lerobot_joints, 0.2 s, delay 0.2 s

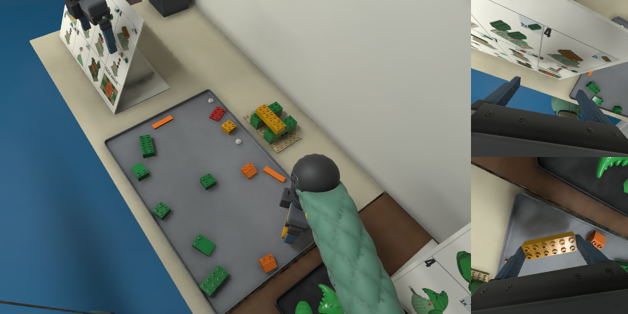R joints 65 46 -76 109 -108 91 -58, 724 -191 837, 0 0 -100, -88 -47 0, 94. L joints 67 73 -64 114 85 -97 39, 670 465 997, 0 0 -100, 0 -100 0, 110. Torso joints 665. Camera 382 -284 1594, 41 35 -84, 71 -70 5
{"right_j1.pos": 65.0, "right_j2.pos": 46.2, "right_j3.pos": -76.2, "right_j4.pos": 108.6, "right_j5.pos": -108.1, "right_j6.pos": 90.8, "right_j7.pos": -58.1, "right_grip.pos": 86, "left_j1.pos": 67.1, "left_j2.pos": 72.7, "left_j3.pos": -63.5, "left_j4.pos": 113.8, "left_j5.pos": 85.5, "left_j6.pos": -96.5, "left_j7.pos": 39.2, "left_grip.pos": 100, "t1.pos": 664.8}

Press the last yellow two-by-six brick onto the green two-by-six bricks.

{"right_j1.pos": 69.4, "right_j2.pos": 36.9, "right_j3.pos": -77.1, "right_j4.pos": 99.2, "right_j5.pos": -106.6, "right_j6.pos": 92.2, "right_j7.pos": -73.7, "right_grip.pos": 77, "left_j1.pos": 67.1, "left_j2.pos": 72.7, "left_j3.pos": -63.5, "left_j4.pos": 113.9, "left_j5.pos": 85.5, "left_j6.pos": -96.5, "left_j7.pos": 39.3, "left_grip.pos": 100, "t1.pos": 664.9}
